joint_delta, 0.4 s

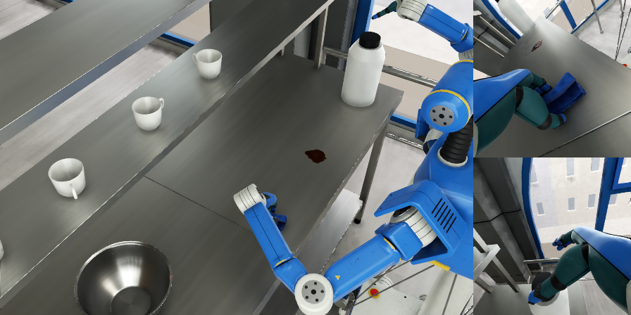R joints 136 116 -94 118 -123 114 -49, 415 -547 419, 71 -29 -64, -37 -93 0, 96, tips 15 -13 123, 21 106 124, 4 106 125. L joints 38 62 -29 102 101 -80 -52, 509 212 14, 0 0 -100, -2 100 0, 39, tips 15 -21 124, 21 -73 125, 4 -77 125. Torso joints 549. Camera 116 1158 1286, 34 -63 -70, -88 -47 0

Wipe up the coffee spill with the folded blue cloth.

R499499499499500499500500t500500500i500500499m500499500 L510481486511483508525489t501494499i500504499m500505500
